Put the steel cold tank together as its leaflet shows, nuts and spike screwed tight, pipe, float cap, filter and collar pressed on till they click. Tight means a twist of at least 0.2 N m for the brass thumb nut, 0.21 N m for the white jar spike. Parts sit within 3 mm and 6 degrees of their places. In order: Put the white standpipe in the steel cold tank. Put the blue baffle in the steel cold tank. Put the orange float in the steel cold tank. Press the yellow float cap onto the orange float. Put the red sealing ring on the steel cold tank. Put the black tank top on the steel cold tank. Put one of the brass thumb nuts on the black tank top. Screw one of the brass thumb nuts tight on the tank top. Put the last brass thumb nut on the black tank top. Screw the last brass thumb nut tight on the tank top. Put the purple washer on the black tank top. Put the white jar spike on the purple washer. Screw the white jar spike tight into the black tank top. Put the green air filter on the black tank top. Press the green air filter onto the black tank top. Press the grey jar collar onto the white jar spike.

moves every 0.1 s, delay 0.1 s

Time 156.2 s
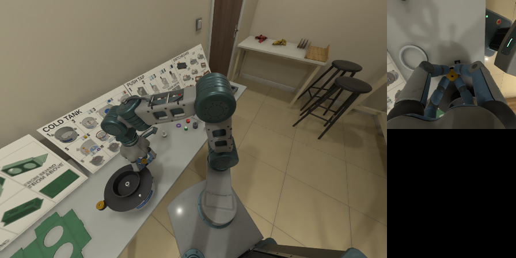C551 R443636315500600500490500401022t500481656i520500657m500522657r480500657e512551315

R498498500500557500500i484501492
R498499499500558501500
R498499500500558501500
R498499500500557501500
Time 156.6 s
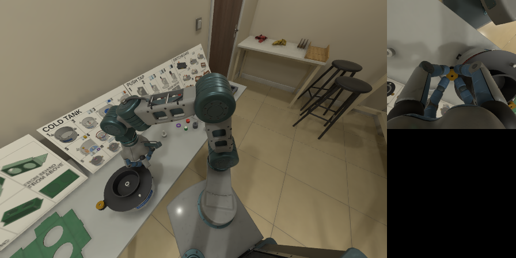C551 R443636315500600500420500441021t500481657i520500658m500522657r480500656e512551315

R498499500499557500500
R497499500499558500500
R497499501500558500500i483501491m501484492r512501494
R497499501500558501500i483501491m501484493r512501494
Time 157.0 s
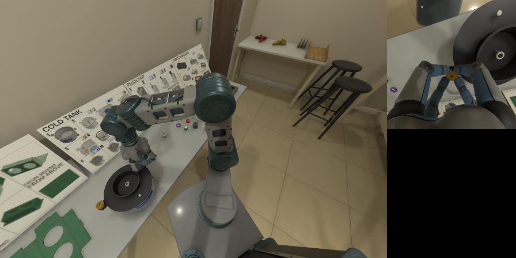C551 R443636315500600500402501519021t500481657i520500658m500521657r480500656e512550315

R498499501500558501500i483501491m501485493r512501494e502503498
R498499501500558501500i484501492m501485493r513501494
R498499501500558501500i484501492m501485493r513501494
R498499502500558500500i484501492m501485493r513501494
